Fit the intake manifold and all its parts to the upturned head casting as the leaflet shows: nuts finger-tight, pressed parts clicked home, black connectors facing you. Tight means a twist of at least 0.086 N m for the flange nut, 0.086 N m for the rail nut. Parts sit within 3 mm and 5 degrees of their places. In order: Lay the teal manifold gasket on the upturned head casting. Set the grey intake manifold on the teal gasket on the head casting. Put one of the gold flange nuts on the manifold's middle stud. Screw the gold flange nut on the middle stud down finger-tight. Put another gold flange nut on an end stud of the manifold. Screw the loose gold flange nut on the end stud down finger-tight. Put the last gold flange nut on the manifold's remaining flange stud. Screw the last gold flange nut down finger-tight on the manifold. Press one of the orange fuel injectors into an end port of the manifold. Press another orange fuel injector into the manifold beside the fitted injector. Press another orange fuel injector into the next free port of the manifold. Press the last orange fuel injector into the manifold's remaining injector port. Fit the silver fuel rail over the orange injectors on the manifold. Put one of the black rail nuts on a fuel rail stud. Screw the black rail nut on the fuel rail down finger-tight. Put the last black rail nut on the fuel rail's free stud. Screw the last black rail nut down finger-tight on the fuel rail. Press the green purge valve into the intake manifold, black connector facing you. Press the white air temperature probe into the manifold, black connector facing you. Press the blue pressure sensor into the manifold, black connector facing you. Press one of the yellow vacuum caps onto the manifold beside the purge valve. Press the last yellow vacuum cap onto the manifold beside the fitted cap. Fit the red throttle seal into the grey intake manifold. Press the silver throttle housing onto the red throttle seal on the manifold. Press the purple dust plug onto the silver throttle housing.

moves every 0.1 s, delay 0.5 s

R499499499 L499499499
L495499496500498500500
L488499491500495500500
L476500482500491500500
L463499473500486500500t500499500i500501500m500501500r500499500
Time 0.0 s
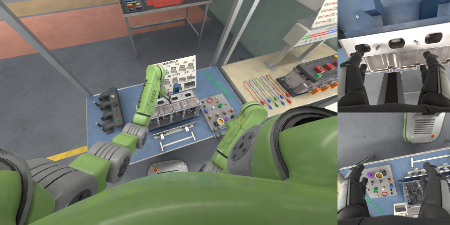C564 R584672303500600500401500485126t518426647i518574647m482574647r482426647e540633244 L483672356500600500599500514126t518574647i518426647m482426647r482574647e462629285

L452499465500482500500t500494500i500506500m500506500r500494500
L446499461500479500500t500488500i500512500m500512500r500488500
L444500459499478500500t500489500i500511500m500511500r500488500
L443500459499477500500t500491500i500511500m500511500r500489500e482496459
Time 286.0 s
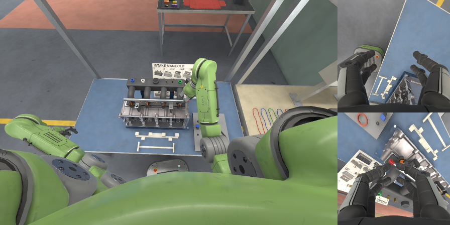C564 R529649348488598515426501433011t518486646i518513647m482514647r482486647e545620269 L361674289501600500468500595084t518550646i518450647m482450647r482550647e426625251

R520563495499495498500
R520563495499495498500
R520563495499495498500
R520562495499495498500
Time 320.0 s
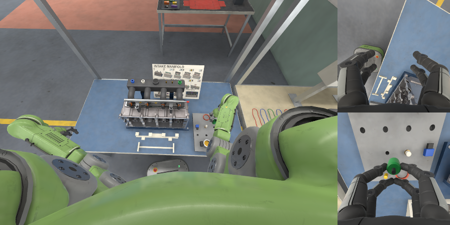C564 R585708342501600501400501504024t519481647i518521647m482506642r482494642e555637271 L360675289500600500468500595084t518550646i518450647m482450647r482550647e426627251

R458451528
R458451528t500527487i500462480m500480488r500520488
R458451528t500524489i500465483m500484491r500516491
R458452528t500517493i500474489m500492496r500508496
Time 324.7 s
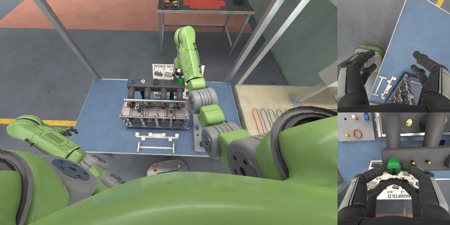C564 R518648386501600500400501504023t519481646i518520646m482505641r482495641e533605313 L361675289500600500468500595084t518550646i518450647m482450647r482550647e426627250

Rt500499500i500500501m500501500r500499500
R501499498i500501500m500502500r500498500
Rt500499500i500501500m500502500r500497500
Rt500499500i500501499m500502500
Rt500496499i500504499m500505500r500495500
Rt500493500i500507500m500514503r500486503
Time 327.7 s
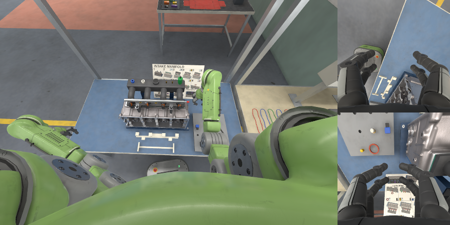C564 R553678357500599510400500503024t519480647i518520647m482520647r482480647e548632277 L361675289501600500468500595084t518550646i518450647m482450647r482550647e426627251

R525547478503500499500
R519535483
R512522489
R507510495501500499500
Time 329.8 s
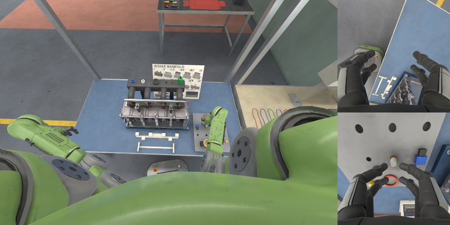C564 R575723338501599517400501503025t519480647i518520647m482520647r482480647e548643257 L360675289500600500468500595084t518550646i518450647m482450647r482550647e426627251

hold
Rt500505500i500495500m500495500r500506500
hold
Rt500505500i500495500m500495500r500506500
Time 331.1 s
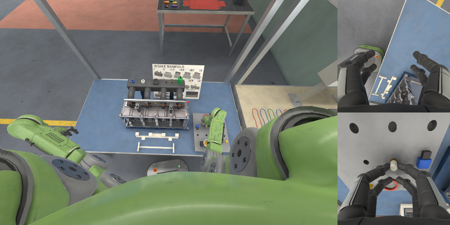C564 R575727338501599517400501503014t519486647i518515647m482512647r482490647e549643258 L360675289500600500468500595084t518550646i518450647m482450647r482550647e426627251

Rt500527484i500462476m500464474r500535474
Ri500463477
hold
hold
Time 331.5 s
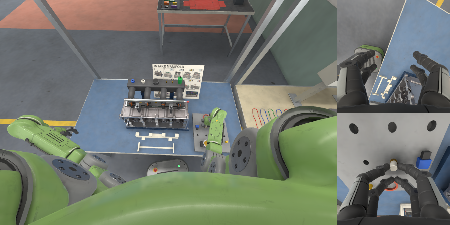C564 R575727338501599517400501503015t518485647i518516647m482508647r482494647e549643258 L360675289500600500468500595084t518550646i518450647m482450647r482550647e426627251

R500494499t501525486
R500487500
R497475501
R493464503
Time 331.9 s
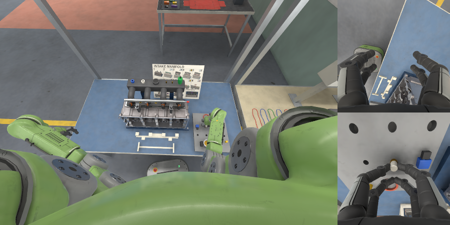C564 R575727338501599517400501503009t518488646i518513646m482506645r482496645e549643258 L360675289500600500468500595084t518550646i518450647m482450647r482550647e426627251

R486454505
R480447509
R475443511
R472441512
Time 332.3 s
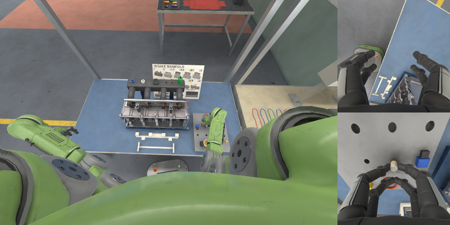C564 R575724338501598517400501503009t519488646i518514646m482506645r482496645e548643257 L360675289500600500468500595084t518550646i518450647m482450647r482550647e426627251

R471441512
R471441513
R471441513
R471441513
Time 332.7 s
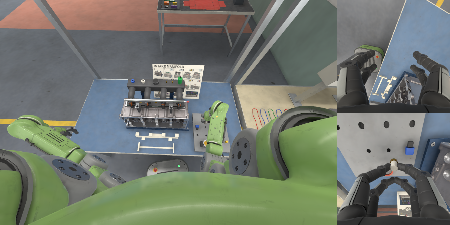C564 R569707340502598518400501503009t519488646i518514646m482506645r482496645e547641255 L360675289500600500468500595084t518550646i518450647m482450647r482550647e426627251

R470441513
R467444514
R462450516
R457458518500499501500
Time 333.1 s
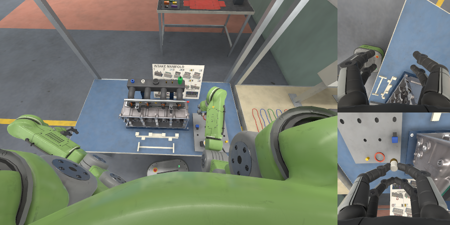C564 R557682345502598518400501503009t519488646i518513646m482506645r482496645e548637260 L361675289500600500468500595084t518550646i518450647m482450647r482550647e426627251

R451469521
R446479523500500501500i501463476
R443487525
R441492525
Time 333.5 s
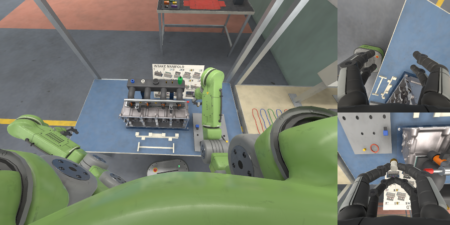C564 R542656352502598518400501504009t519488646i518514646m482506645r482496645e545627273 L360675289500600500468500595084t518550646i518450647m482450647r482550647e426627251

R439494525
R440494525
R440494526
R440494526
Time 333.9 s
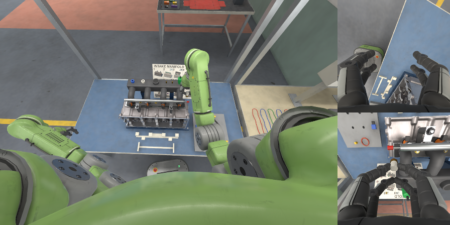C564 R521644361501599517400501503009t519488646i518513646m482506645r482496645e536619287 L361675289500600500468500595084t518550646i518450647m482450647r482550647e426627251

R440496525
R441498525
R446501523i501463477
R452502520i501463477
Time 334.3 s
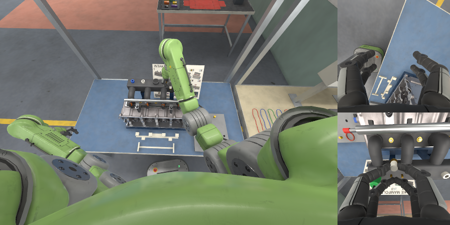C564 R499642371502599517400501503009t519488646i518513646m482506645r482496645e526615297 L361675289500600500468500595084t518550646i518450647m482450647r482550647e426627251

R466503514t499525486i501463476
R480502509i501463476e489474507 Le499501501
R491501504i501463476e495485503
Ri501463476e498494502
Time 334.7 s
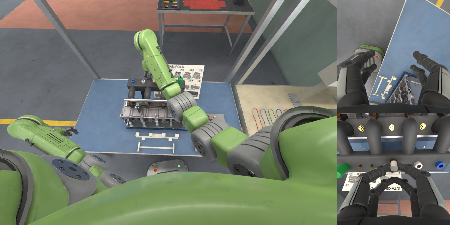C564 R473641381502599516400502503009t519488646i518513646m482506645r482496645e511604309 L361675289500600500468500595084t518550646i518450647m482450647r482550647e426627250

Ri501463476
R502500500i501463476
R502500499501500501500i501463476
Rt501525487i501463476
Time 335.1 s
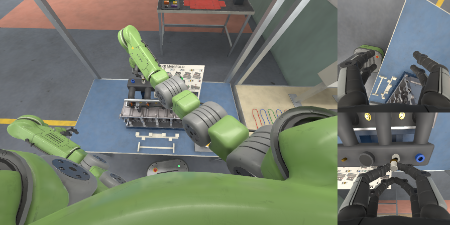C564 R458643388502599516400501503009t518488646i518513646m482506645r482496645e502591315 L361676289501600500468500595084t518550646i518450647m482450647r482550647e427627250

R502499499i501463476
hold
hold
hold
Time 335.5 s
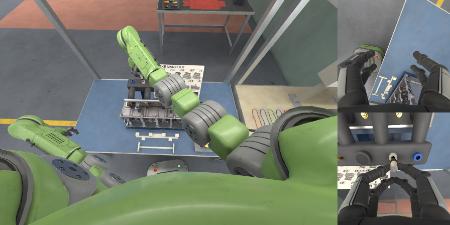C564 R456643389501598517400500503009t517488646i518513646m482506645r482496645e501590315 L361676289500600500468500595084t518550646i518450647m482450647r482550647e426628250

hold
hold
R502500498
R502502498499500499500t500525486i501463476
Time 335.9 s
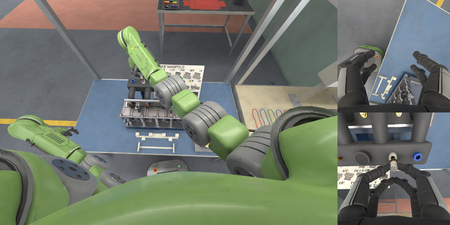C564 R457643389500598518400500503009t518488646i518513646m482506645r482496645e502591315 L361676289501600500468500595084t518550646i518450647m482450647r482550647e427628250

R503505498i501463476
R502508498i501463476
R502511498i501463476
R502511498i501463476
R502511498i501463476
R502513498i501463477
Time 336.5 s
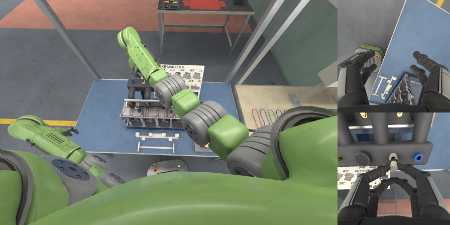C564 R457644389501598517400501503009t518488646i518513646m482506645r482496645e501591315 L361676289500600500468500595084t518550646i518450647m482450647r482550647e427628250

R502514498i501463477
R502515498i501463477
hold
Rt501526486i500464479
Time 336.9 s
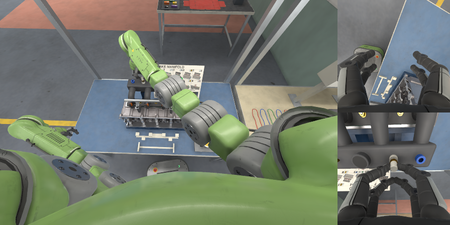C564 R457647389501598517400500503009t518488646i518513645m482506645r482496645e501591316 L361676289500600500468500595084t518550646i518450647m482450647r482550647e426628251

R502509499
R502507499
R502504498
R502500498
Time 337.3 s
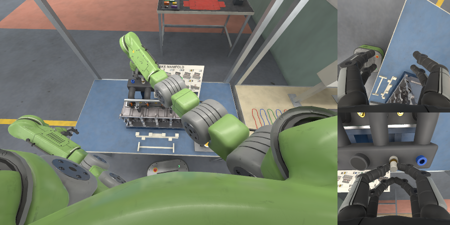C564 R456649390501598517400500503009t518488646i518513645m482506645r482496645e501591317 L361676289500600500468500595084t518550646i518450647m482450647r482550647e426628252

R501499498
R501497498
hold
hold
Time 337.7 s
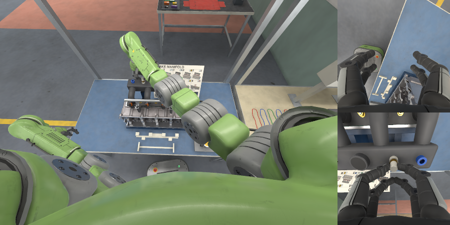C564 R457649390501599517400500503009t518488646i518513645m482506645r482496645e501591317 L361676290500600500468500595084t518550646i518450647m482450647r482550647e426628251

hold
hold
hold
hold
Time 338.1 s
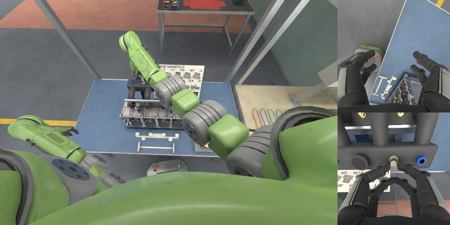C564 R457648389501599517400501503009t518488646i518513646m482506645r482496645e502591315 L361676289500600500468500595084t518550646i518450647m482450647r482550647e426628250

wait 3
Rt500518491i500475487m500476486r500524486
Rt500504499i500493498m500494498r500506498
Rt500499500i500501500m500501500r500499500
Rt500499500i500501500m500501500
Rt500499499i500502499m500501499r500499499
Rt500499499i500502499m500501499r500498499
Rt500494499i500506500m500509500r500491500
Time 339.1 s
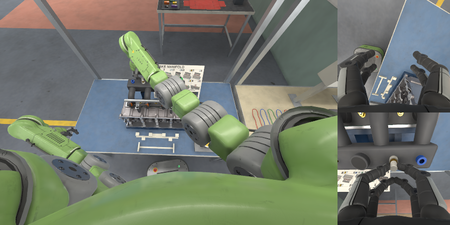C564 R457648389501599517400501503010t518487646i518513646m482506645r482496645e502592315 L361676289500600500468500595084t518550646i518450647m482450647r482550647e426628250

Rt500493500m500510501r500488501
Rt500496501i500503501m500509501r500489502
Rt500500501r500493501
R502497499
R502488499m500501500
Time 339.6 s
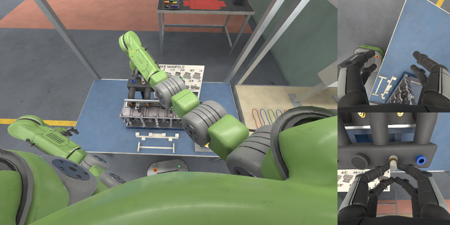C564 R457648389501599517400501503016t518484646i518516646m482509645r482493645e502592315 L361676289501600500468500595084t518550646i518450647m482450647r482550647e427628250

R502479499m500501500
R502476498
R502479498
R502488498
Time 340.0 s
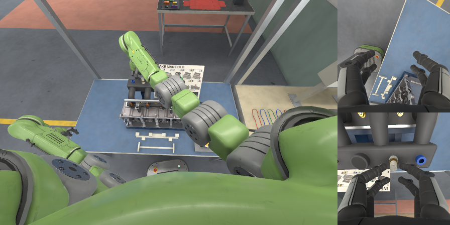C564 R457648389501599517400501503026t518479647i518520646m482519646r482482646e502592315 L361676289500600500468500595084t518550646i518450647m482450647r482550647e427628250

R502495498
hold
hold
hold
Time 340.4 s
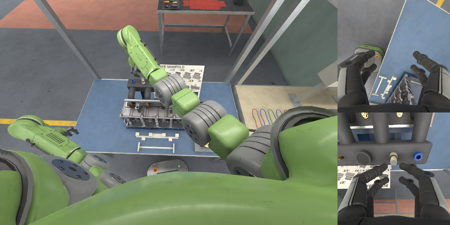C564 R457641389501598517400500503025t518480647i518520647m482520646r482480646e501589315 L361676289501600500468500595084t518550646i518450647m482450647r482550647e427628250

hold
hold
R502498498
hold
R502499498
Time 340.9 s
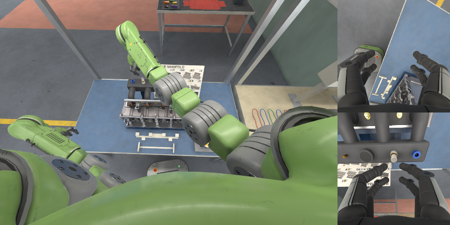C564 R457638389501599517400501503025t518480647i518520647m482520646r482480646e501588316 L361676289500600500468500595084t518550646i518450647m482450647r482550647e427628250

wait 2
B504505493
B513515478
B524526460
B531533450
B533534449
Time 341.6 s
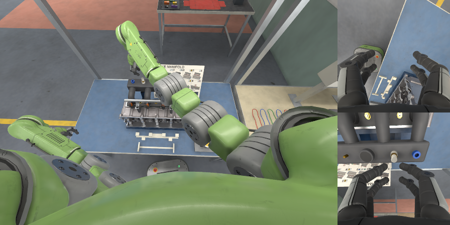C564 R457638389501599517400501503025t518480647i518520647m482520646r482480646e501589315 L361676289501600500468500595084t518550646i518450647m482450647r482550647e427628250

B526528459
B515516476
hold
hold
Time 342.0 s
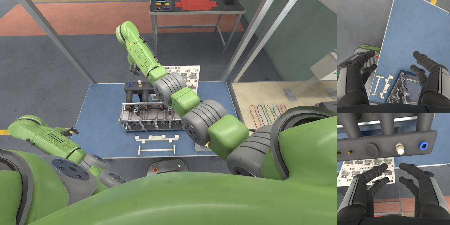C563 R456637390501598518400500503025t518480647i518520647m482520646r482480646e499588317 L360675290500600501467499595084t518550646i518450647m482450647r482550647e425628250

hold
R503498496
hold
hold
